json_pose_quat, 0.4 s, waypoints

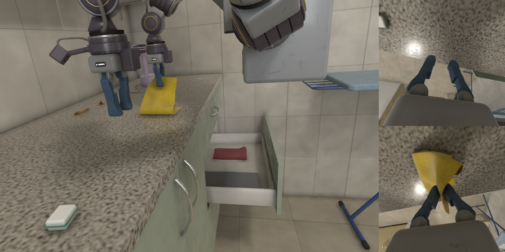R 345 -97 995, 0 -1 -100, 1 -100 1, 3. L 297 270 1015, 0 0 -100, 0 -100 0, 25. Base. Camera 72 664 1115, 23 -92 -33, -97 -21 -9
{"right": {"position": [0.345, -0.097, 0.995], "rotation": [0.004, 1.000, 0.005, 0.001], "gripper": 0.003}, "left": {"position": [0.297, 0.270, 1.015], "rotation": [0.001, -1.000, -0.002, -0.001], "gripper": 0.025}, "base": [0.000, 0.000, 0.000]}

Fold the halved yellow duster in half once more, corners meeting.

{"right": {"position": [0.347, -0.126, 1.078], "rotation": [0.005, 1.000, 0.005, 0.000], "gripper": 0.005}, "left": {"position": [0.297, 0.269, 1.015]}}
